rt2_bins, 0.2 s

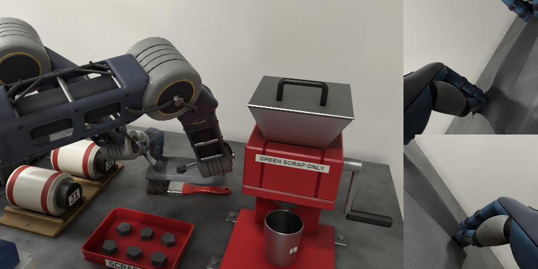R 850 -352 40, 49 9 -87, 83 24 50, 0, tips 13 33 105, 18 45 106, 3 44 106, -11 38 103. L 823 -197 54, 49 10 -86, -87 14 -48, 0, tips 13 -30 105, 18 -42 105, 3 -42 105, -11 -38 102. Camera -31 -596 580, 85 27 -45, 30 -95 1

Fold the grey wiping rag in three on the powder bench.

0 128 128 128 128 128 128 254 128 128 128 128 128 128 128 128 128 128 128 128 130 129 129 128 128 128 255 128 128 128 128 128 128 128 128 128 128 128 128
